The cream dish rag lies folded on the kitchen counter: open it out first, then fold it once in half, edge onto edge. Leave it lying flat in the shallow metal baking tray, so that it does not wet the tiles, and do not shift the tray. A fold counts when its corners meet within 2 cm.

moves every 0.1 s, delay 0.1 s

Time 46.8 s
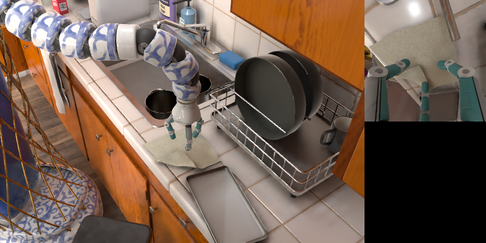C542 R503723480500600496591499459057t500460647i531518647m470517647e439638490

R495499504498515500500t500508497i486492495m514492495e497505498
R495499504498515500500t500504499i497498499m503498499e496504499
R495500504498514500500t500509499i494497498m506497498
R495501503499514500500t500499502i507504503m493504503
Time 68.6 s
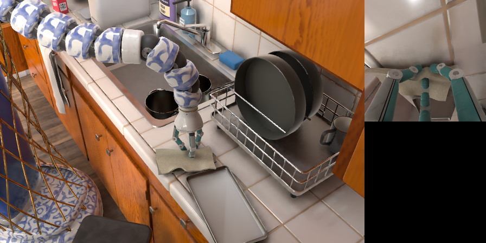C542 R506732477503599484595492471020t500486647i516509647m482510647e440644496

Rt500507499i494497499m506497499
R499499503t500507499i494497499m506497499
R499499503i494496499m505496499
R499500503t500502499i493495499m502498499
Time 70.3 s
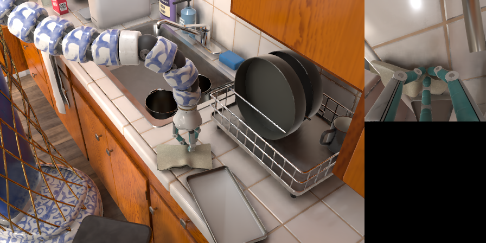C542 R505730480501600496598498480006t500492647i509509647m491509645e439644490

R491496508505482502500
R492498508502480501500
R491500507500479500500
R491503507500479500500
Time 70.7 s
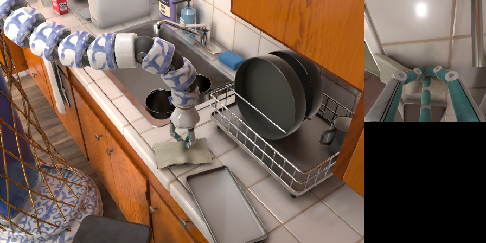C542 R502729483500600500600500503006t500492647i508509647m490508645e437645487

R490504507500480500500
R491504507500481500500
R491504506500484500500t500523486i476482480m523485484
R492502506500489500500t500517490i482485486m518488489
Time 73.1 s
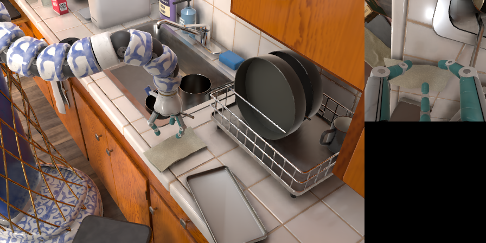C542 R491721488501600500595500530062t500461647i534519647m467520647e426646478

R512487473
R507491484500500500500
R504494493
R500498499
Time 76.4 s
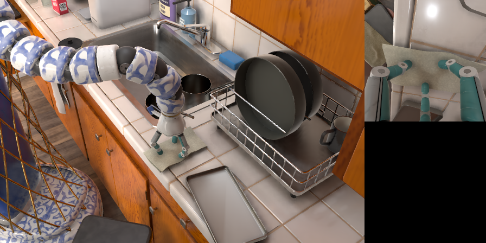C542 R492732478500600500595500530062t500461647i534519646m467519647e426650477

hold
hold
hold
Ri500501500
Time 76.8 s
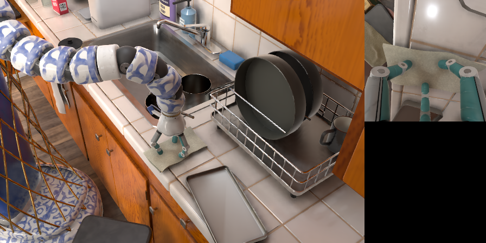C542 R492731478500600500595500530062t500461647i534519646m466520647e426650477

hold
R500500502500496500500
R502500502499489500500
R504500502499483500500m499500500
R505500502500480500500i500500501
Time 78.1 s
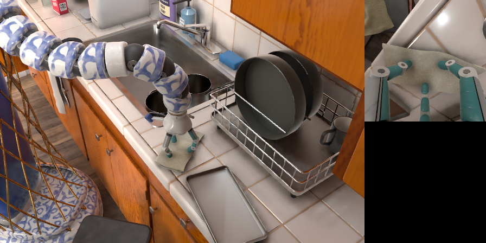C542 R497732479500600500560500580061t500461647i533520647m466519646e432649482

R507499503499478500500i502500500
R507499504499478500500
R506500504500478500500m499501500
R506500504500479500500
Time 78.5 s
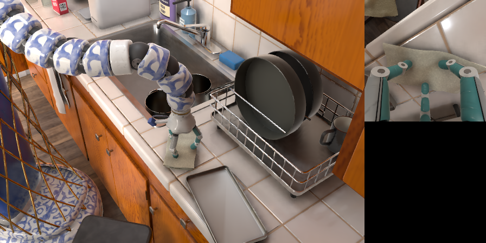C542 R500731480500600500537500593062t500461647i534520647m467519646e435648484

R506500504500479500500i501499500m499501500
R506500504500479500500
R507500504500478499500
R507499505500478499500
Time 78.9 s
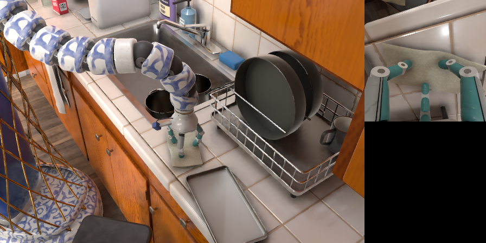C542 R502732481499600500512500599062t500461647i534519646m467519646e438648486

R507499505499478499500
R508499506499479500500m499502501
R508499506500479500500
R508499506500478499500
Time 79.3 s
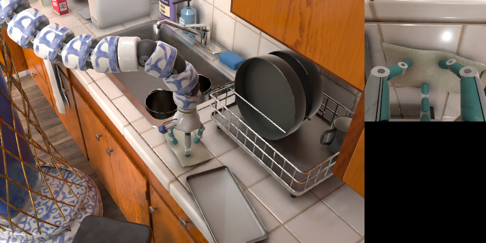C542 R505731482499600500487500599062t500461647i535519646m466520647e440647489

R507499506500478499500
R506499505500478499500
R505500505500483500500i499500500
R502500503500490500500m499500500
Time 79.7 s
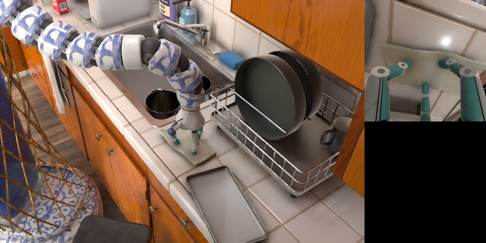C542 R507731484500600500462500593063t500461647i535519646m466520647e442647490

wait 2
Rm499500500
hold
R499498501i500500501
R500492500
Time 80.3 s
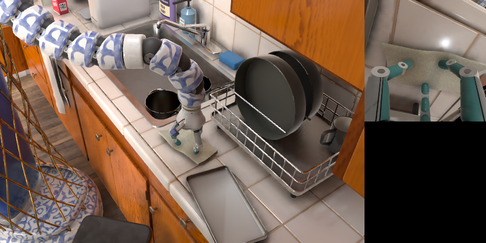C542 R507731484500600500459500591062t500461647i534520646m466520647e443647491

R500485498t500504500i496498500m503498500
R501480490t500509498i489494497m511494497
R502480479500501500500t500517495i479488492m521488492
R504482468500502500500t500500501i499500500m500500501
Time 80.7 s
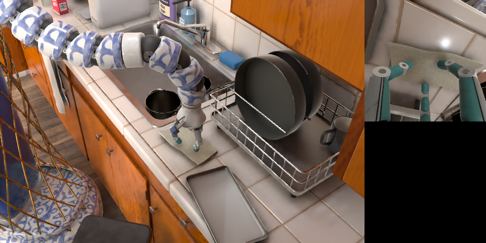C542 R508727482500600500459500591048t500467645i527516645m472516645e442644488

R506485461500503500500t500494502i507504503m494504503
R506488462500503500500
R504491468499503500500
R501494480i502501500
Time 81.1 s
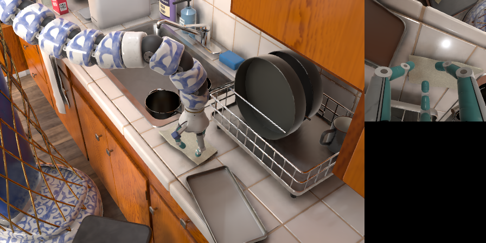C542 R510722469500600500462500593052t500465646i529517647m471517647e446639482

Rm499500500
hold
hold
hold
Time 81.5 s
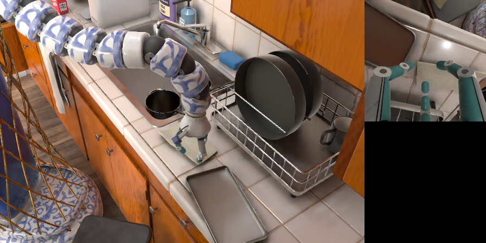C542 R510721465500600499463501593054t500465646i530518647m470517647e446638481

R498506499505500496500t500502499i497498499m503498499
R497513497509501493500t500506499i492495498m508495498
R496518496511501492500t500502499i497498499m503498499
R496518497509501493500t500506499i493496498m507496498
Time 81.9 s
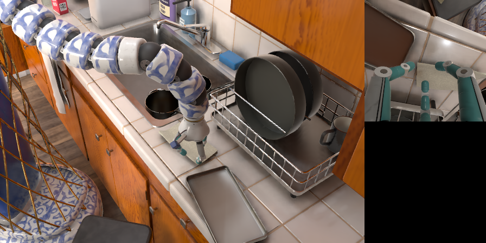C542 R509725464505600507464495593044t500469646i525515645m475514645e442642476

R498515499506501495500t500498501i503502501m497502501
R499513500
R499511501t500497501
R499510502t500504501i497498501m503498501
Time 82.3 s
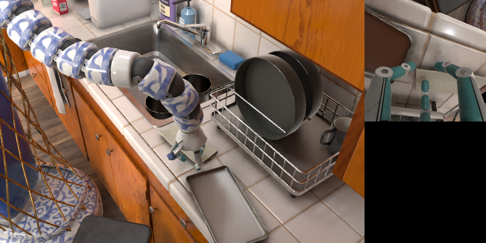C542 R509730464509599512464492593048t500467646i528516646m473516646e440645473

R500507502i497498500m504498500
Rt500505500i496498500m504498500
R501500503t500506500i496498500m504498500
Rt500506499i496498500m504497500
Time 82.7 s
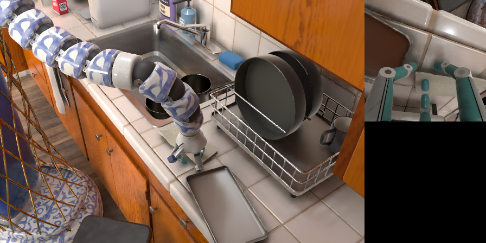C542 R510732464510599512464492593038t500473647i524514646m477514647e441646474

R500499503t500506500i496498500m504497500
R500500503t500505500i496497500m504497500
Rt500505500i496497500m504498500
R501500503t500505500i496497500m505498500e503497504
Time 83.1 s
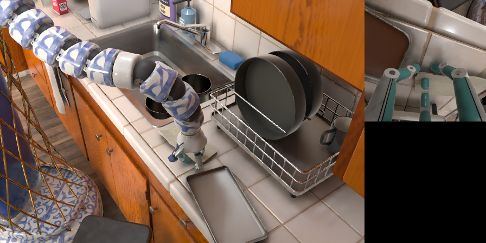C542 R510732465510599512464492593026t500481647i519511647m481511647e441646474

Rt500505500i496498500m505498500e504497503
R501499503t500505500i496498500m505497500
R500499503t500505500i496498500m505497500
R500500503t500505500i496498500m505497500
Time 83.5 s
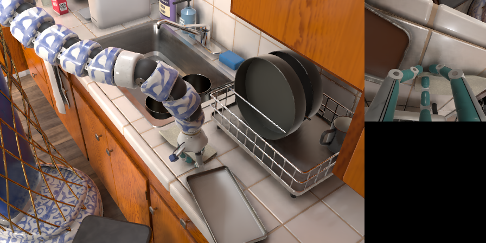C542 R511732465510599512464492593015t500487647i515508647m486509647e442645475

R500500503t500505500i496498500m505497500
R500500503t500506500i495497500m505497500
R500500503t500506499i495497500m506496499
R500500503t500507499i495497500m502498499
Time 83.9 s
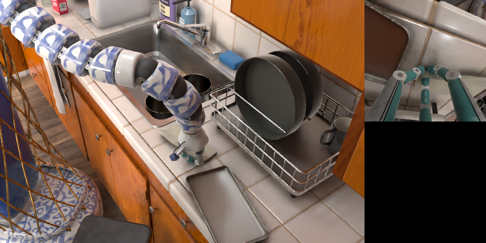C542 R511732466510599512464492593008t500490648i512506648m489507648e442645475

R501500503t500503499i493496499
R501501503t500502498i492496498
Ri494497498
R500500502t500512494i487493492m513492493
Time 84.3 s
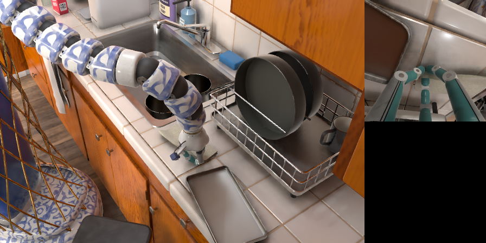C542 R512732466510599513464492593007t500490648i509505649m487507648e443645476

Rt500520490i478488484m523487486
Rt500525485i471484476m529484478
hold
Ri475488480m528483479
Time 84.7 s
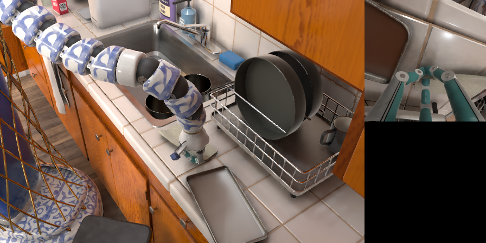C542 R512732467510599512464492593000t500495646i506501646m489508647e443645476

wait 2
R499495500499500495500e487503497
R499489500498500491500i474488480
R498484500498499488500
R498481500498499486500
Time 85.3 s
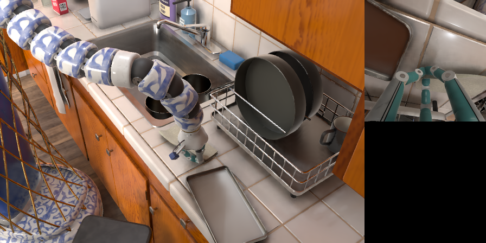C542 R512729466518598511464497593001t500495646i507501646m490508647e435647473

R498481500498499484500
R500480498498499481500
R500482496498500481500
R500486498499500485500
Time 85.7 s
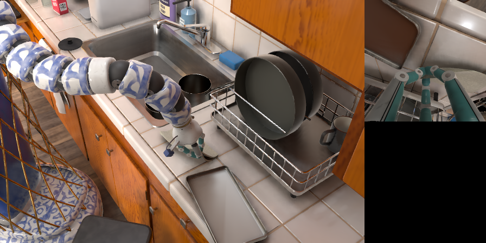C542 R512723465536593507463507593001t500495646i507501646m490508647e420653466

hold
hold
hold
hold
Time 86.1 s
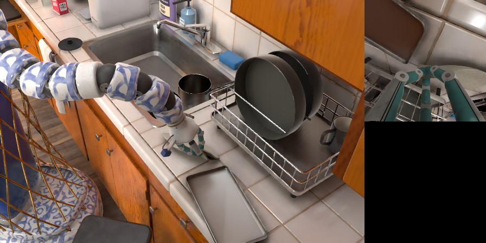C542 R513721464543590507464510593001t500495646i507501646m490508647e416654464

R498499501500499499500
hold
hold
R499498501500500500500
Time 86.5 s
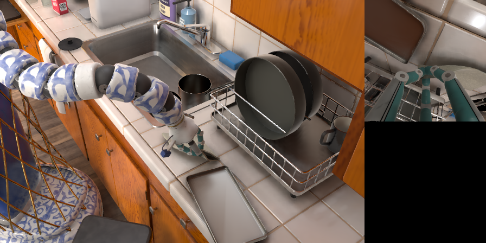C542 R512721464543590507463510592001t500495646i507501646m490508647e415655464

hold
hold
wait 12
R499497499497497495500
R499494497494495491500
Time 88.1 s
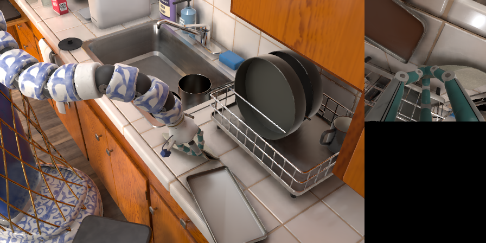C542 R512721464543590507463510592001t500495646i507501646m490508647e415655464

R498492496492493487500
R499490495491492486500
R499490494491492485500
R499491494491492485500
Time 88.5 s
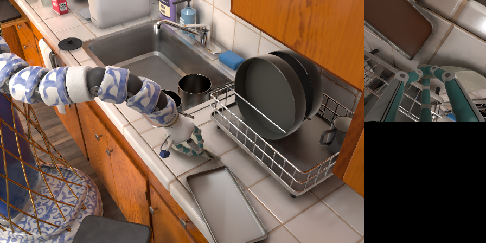C542 R513719462555583503458524587001t500495646i507501646m490508647e406658462

R498491495491492485500
R499490496492492486500
R498493498494495490500
hold
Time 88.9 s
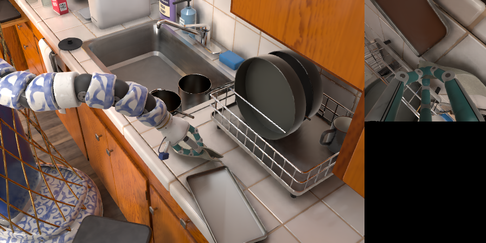C542 R513715460568574501456540580001t500495646i507502646m490508647e398660459

R499499500
hold
hold
hold
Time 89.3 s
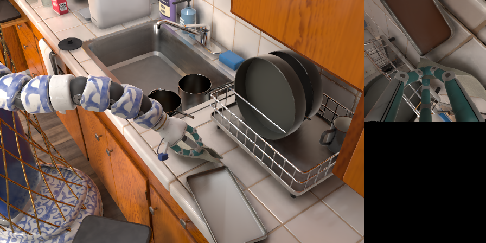C542 R513715460570572500456543579001t500495646i507502646m490508647e397661459

hold
hold
hold
hold
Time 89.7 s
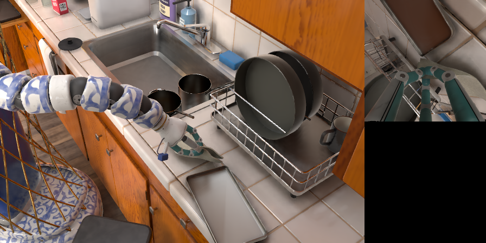C542 R513715460570572500456543579000t500495646i507502646m490508647e397661459

hold
hold
hold
hold
